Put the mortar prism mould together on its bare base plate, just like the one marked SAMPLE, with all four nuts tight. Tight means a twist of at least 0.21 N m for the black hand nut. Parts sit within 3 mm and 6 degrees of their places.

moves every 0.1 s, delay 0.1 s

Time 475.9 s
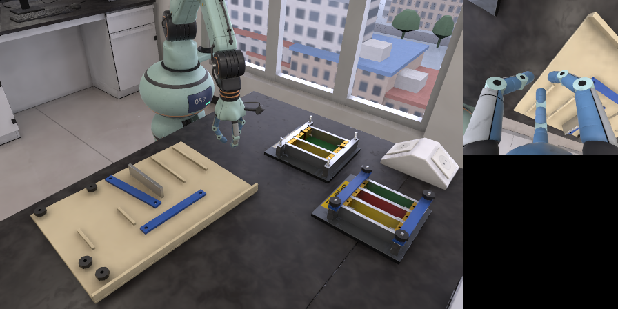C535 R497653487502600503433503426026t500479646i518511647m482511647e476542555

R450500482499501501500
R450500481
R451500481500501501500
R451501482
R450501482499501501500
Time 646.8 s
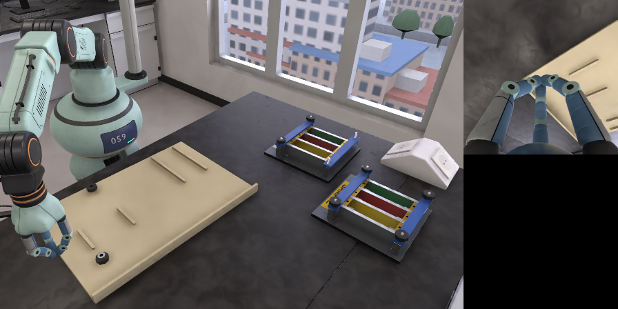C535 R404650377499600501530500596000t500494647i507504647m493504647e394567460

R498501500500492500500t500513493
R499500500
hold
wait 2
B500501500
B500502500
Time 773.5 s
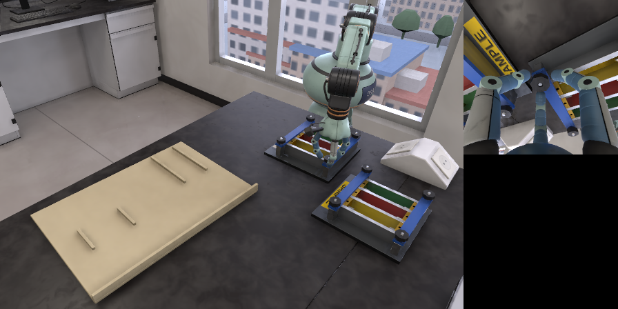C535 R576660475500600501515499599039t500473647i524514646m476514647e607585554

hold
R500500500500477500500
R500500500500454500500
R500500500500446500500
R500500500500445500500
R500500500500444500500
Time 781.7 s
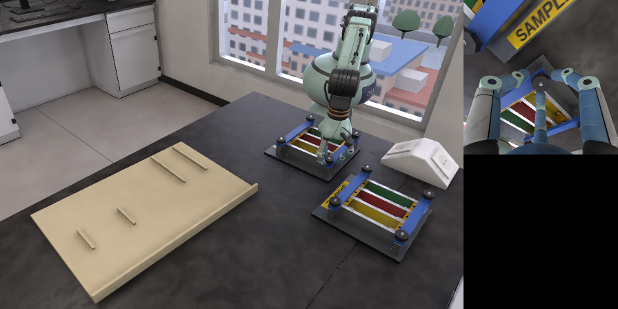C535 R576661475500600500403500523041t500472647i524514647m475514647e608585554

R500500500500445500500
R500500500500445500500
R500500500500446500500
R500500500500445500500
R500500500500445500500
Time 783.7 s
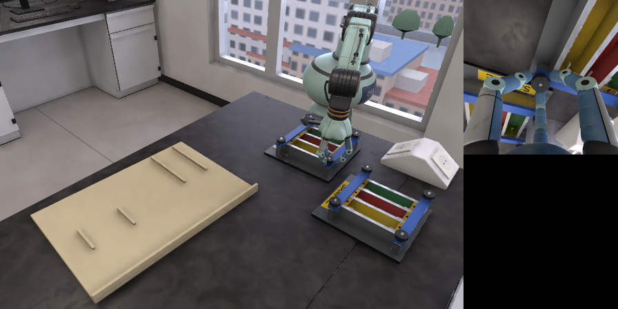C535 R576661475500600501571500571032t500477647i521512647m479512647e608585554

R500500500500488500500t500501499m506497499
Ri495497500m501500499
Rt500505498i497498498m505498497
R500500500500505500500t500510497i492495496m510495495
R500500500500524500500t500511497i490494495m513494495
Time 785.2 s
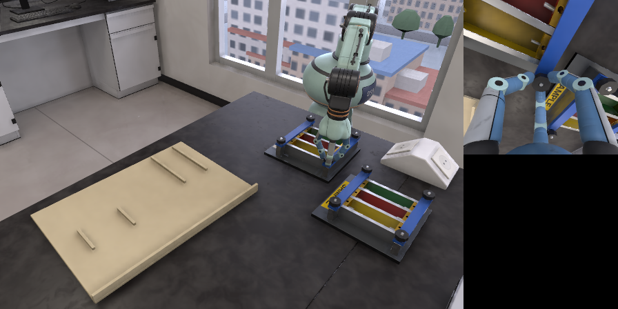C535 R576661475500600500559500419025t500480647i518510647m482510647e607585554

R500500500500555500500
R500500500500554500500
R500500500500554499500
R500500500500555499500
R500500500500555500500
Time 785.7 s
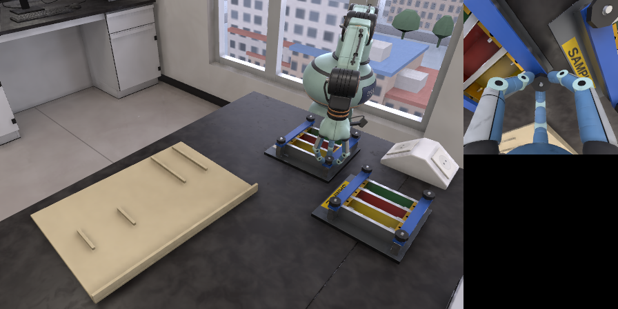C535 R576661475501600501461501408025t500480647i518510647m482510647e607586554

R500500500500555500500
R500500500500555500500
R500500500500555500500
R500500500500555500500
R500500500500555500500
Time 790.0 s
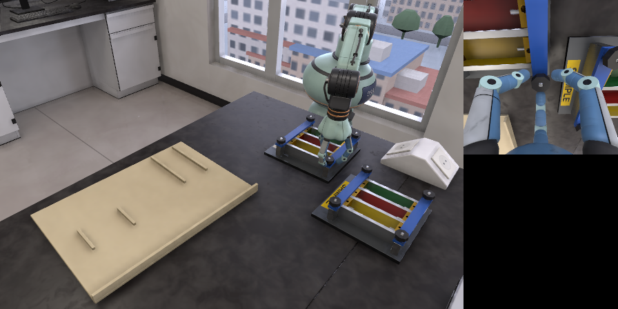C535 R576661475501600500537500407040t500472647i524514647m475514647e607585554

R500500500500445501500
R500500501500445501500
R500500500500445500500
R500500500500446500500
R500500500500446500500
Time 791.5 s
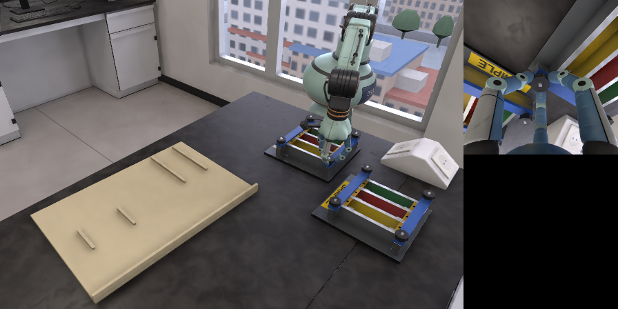C535 R576661475500600501558499581027t500479647i518511647m481511646e607586554

R500500500500554500500i488493495
R500500500500555500500t500510496i487493494m510493495
R500500500500555500500t500511495i485492493m511492494
R500500500500555500500i485491492m512491493
R500500500500555500500t500511495
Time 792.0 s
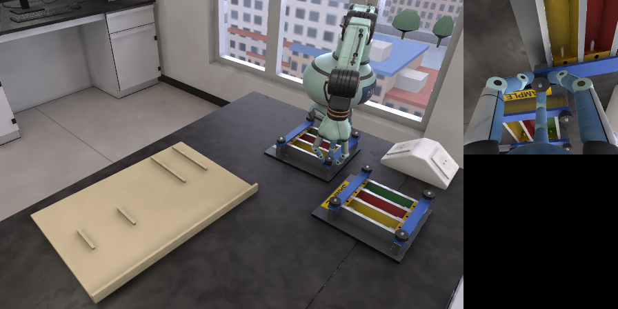C535 R576661475500600500600500501025t500480646i517511647m482511646e607585554

R500500500500555500500m512491494
R499500500500554500500
R499500500500555500500
R499500500500555500500
R499500500500556500500
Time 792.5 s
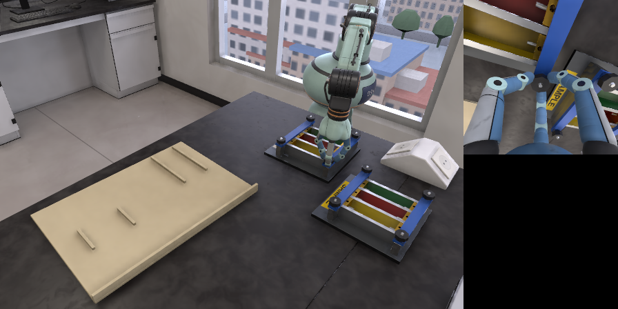C535 R576661475500600500552500414025t500480646i517511647m483511646e608585554

R499500500500555500500
R499500500500554500500
R499500501500555500500
R500500501500556500500m510490494
R500500501500555500500
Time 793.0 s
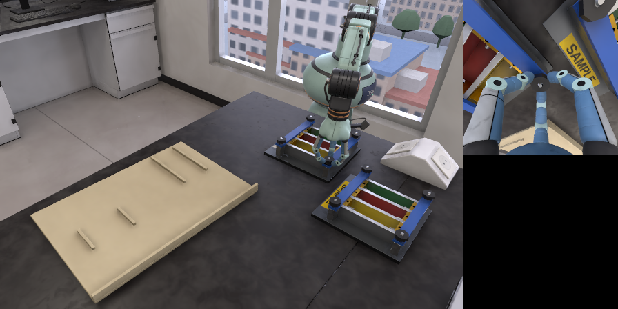C535 R576661475500600501451500413025t500480646i518510647m483511646e608586554

R500500501500555500500
R500500501500555500500
R500500501500555500500
R500500501500555500500
R500500501500555500500
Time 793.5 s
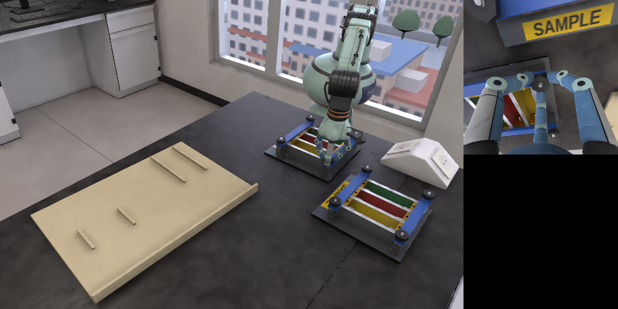C535 R576661475500600501400500498025t500479646i517510647m483511646e608586554

R500500501500555500500
R501500501500554500500
R501500500500555500500
R501500500500555500500
R501500500500554500500
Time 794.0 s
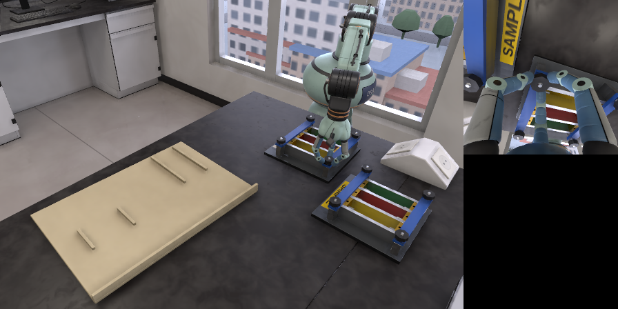C535 R576661475500600501448499586025t500479646i517510647m482511646e607586554

R500500500500551500500t500509497i489494495m508492496
R500500500500532500500t500503499i496498499m503497499
Rt500499500i501500500m499501500
Rt500497500i503501500m497502500
Rt500495500i504502500m496502500
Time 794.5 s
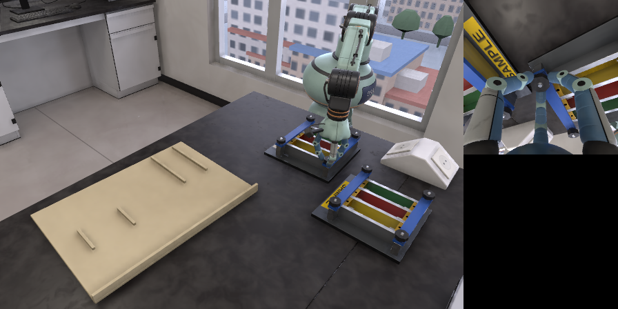C535 R576661475500600501515499599027t500478647i518511647m482511647e607586554

Rt500494500i506503500m494503500
Rt500496500m496501500
Ri503501500
hold
hold
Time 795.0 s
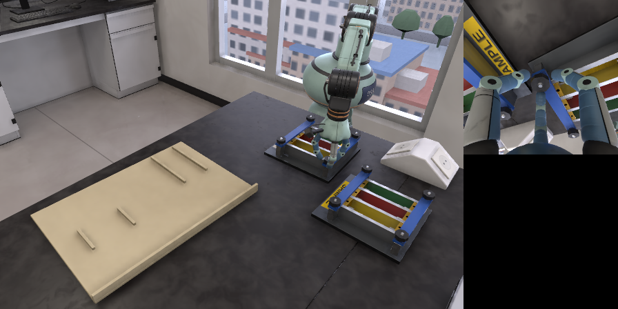C535 R576661475500600501515499599040t500472647i525514647m476514646e607586554

R500500500500477500500
R500500500500454500500
R500500500500446500500
R500500500500445500500
R500499500500445500500
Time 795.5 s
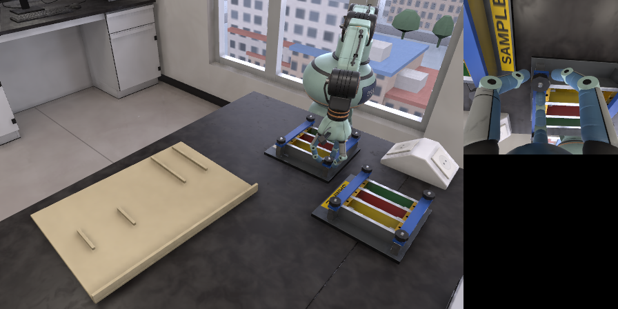C535 R576661475500600501452499588040t500472647i525514647m476514646e607586554

R500500500500445500500
R500500500500446500500
R500500500500445500500
R500500500500445499500
R500500500500445499500
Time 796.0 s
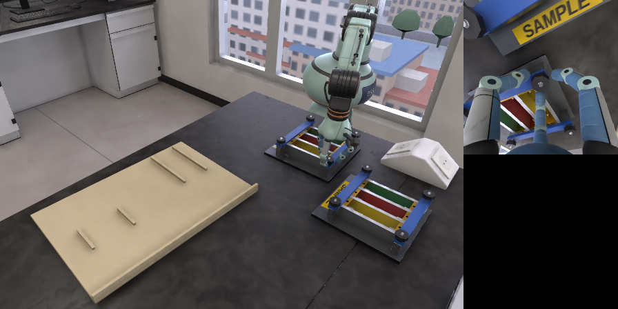C535 R576661475500600501400500503040t500472647i525514647m476514646e608585554

R500500500500445500500
R500500500500445500500
R500500500500445500500
R500500500500445500500
R500500500500446500500
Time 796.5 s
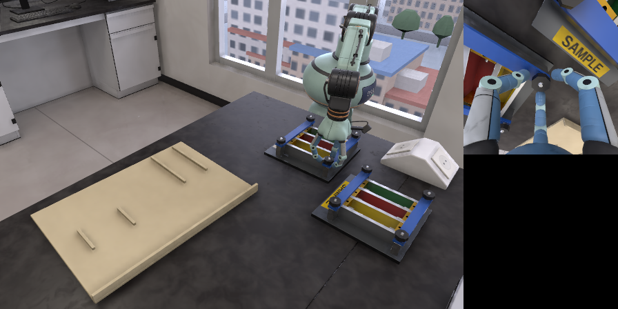C535 R576661475500600500447501415040t500472647i525514647m476514646e607586554

R500500500500445500500
R500500500500444500500
R500500500500445500500
R500500500500445500500
R500500500500446500500
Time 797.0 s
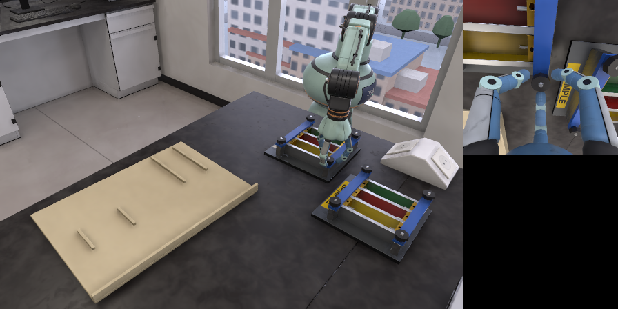C535 R576661475500600500547500412040t500472647i525514647m476514646e607586554

R500500500500445500500
R500500500500445500500
R500500500500445500500
R500500500500445500500
R500500500500446500500
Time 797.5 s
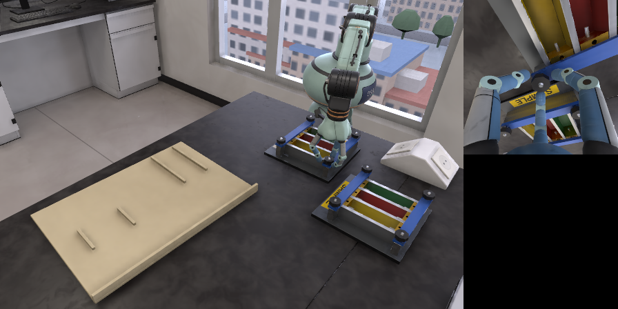C535 R576661475501600501600499496040t500472647i525514647m476514646e607587554

R500500500499445500500t500505500i494497499m504498500
R500500500499445500500
R500499500500448500500t500505500m504498500
R500500500500467500500t500505500i495498500m504498500
Rt500503500i496498500m504498500
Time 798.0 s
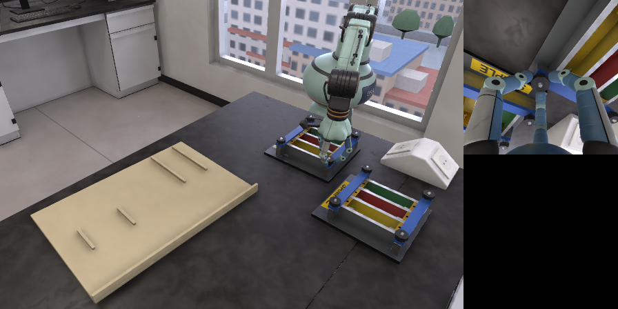C535 R576661475501600501559499581030t500477647i519511646m480512646e607586554

Rt500500499i499499500m504498500
Rt500509496i490494495m510494495
Rt500518492i480488488m521488488
Rt500525487i472484480m528484480
R500500500500504500500i473484481m527485481
R501500500500523500500t500523488m527485482
R501499501500543500500
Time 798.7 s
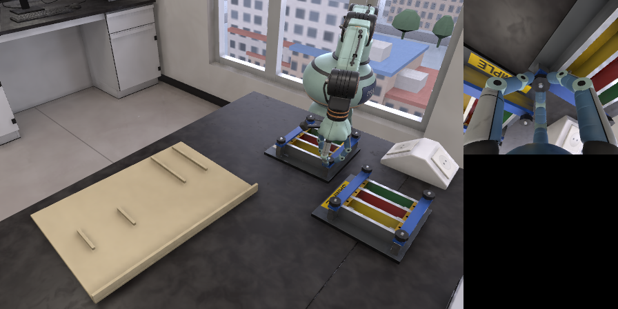C535 R576662475501600501558499581024t500480646i517509646m482510646e607586554

R500499501500552500500i472487482m525483483
R500500500500555500500
R500499500500554500500
R500499500501554500500i471488482m525482483
R500500500501554500500
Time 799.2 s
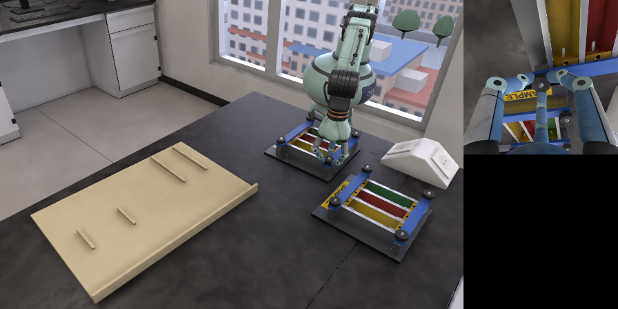C535 R576662475500600500600500501024t500480646i518508646m483512646e607585554

R500500500500555500500
R500499500500555500500m524481482
R500499500500554500500
R500499500500554500500
R500499500500555500500i471489482
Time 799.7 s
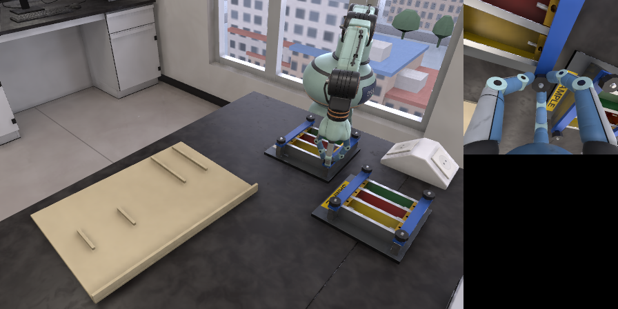C535 R576662475500600501552501415024t500480646i518508646m483511646e607586554

R500499500500555500500
R500499500500555500500
R499499500500555500500
R499499500500555500500t500519490i473491484m522482484
R499499500500555500500
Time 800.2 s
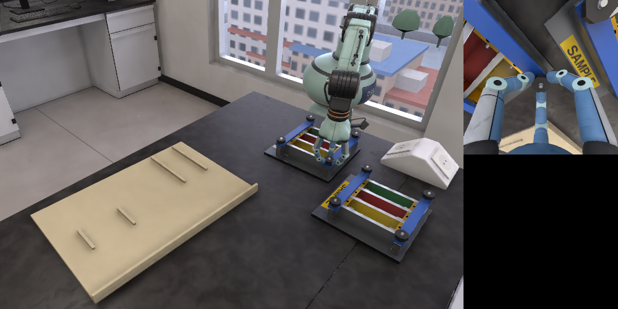C535 R576662475500600501453501412024t500480646i518509646m483511646e607586554

R499499500500553500500t500522489i470489482m524480482
R499499501500547500500
R499499501500540500500i470490482
R500499501500535501500i468492481m523478482
R499499501500531501500
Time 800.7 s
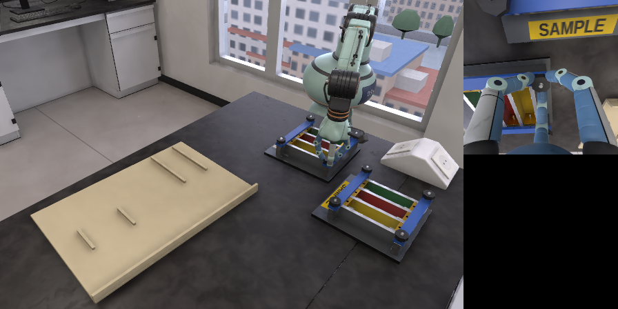C535 R576662475501600501401501484024t500481646i519506645m485513646e607586554

R499499501500528500500i467496481m520475482
R499499501500526500500i466498481m519473482
R499499501500516500500
Rt501521489i465501482m518470481
R499499501500502500500t501521489i465503482m516468481
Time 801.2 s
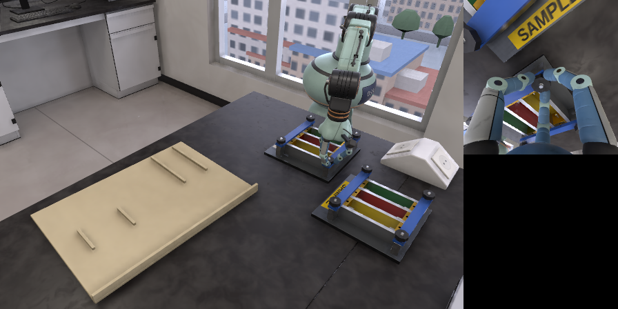C535 R576662474500600501404500530024t500481646i520502645m487516645e607586554

hold
Rt501516492i472502487m514475486
Rt500506498i491499497m506493497
Rt500499500i501500500m499500500
Rt500497500i502502500m497501500
Rt500496500i503504500m495502500
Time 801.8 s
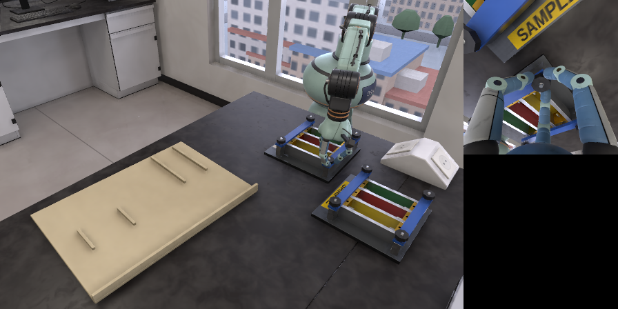C535 R576662475501600501405500531028t500479646i522501645m487518645e607586554

Rt500494500i505507501m491501501
Rt500494500i503511501m492498501
Rt500496500i501509501m494496501
Rt500499500i499505500
Ri499502500m498498500
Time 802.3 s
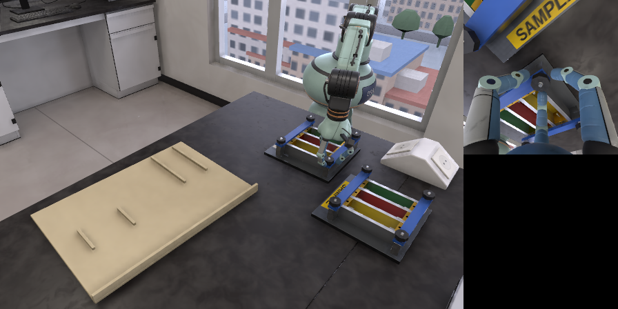C535 R576661475500600501405500531040t500472646i525513646m478516646e607586554

hold
hold
R500491500
R500481501
R501469503
R502460506
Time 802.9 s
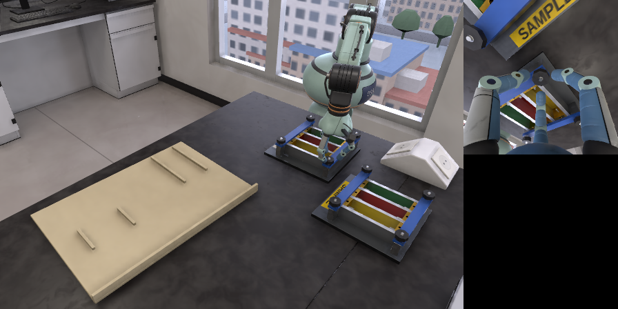C535 R576656475500600501405500531040t500472646i524514646m476514646e607584554

R503453507
R503450508
R505453514
R508458521
R512468532
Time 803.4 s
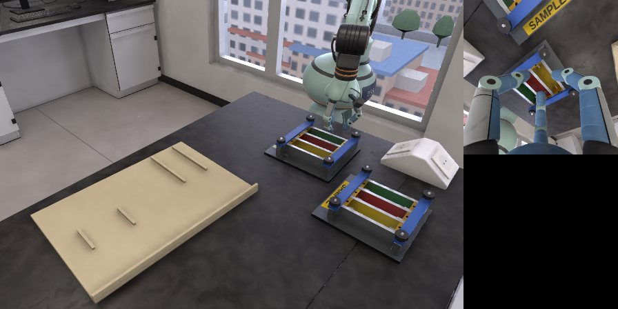C535 R578631481500600500405500531040t500472646i524514646m476514646e610565560

R515481541
R516492544
R515501540
R512507530
R508508519
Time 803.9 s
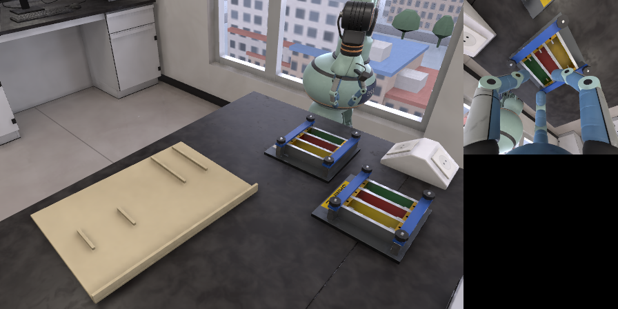C535 R586625502500600500405500531040t500472646i524514646m476514646e618537576

R503506509
hold
R500500500
hold
hold
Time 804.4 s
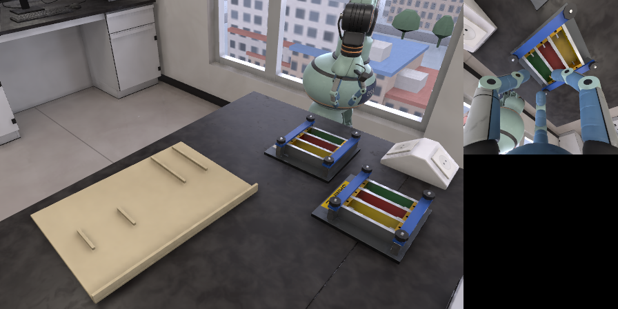C535 R588627505500600501405500531040t500472646i524514646m476514646e619534579

hold
hold
hold
hold
hold
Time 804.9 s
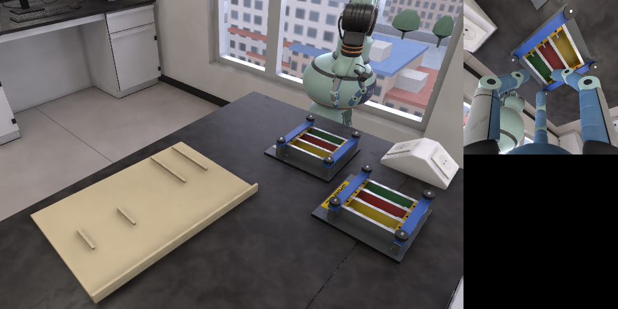C535 R588627505500600501405500531040t500472646i524514646m476514646e619534579

done
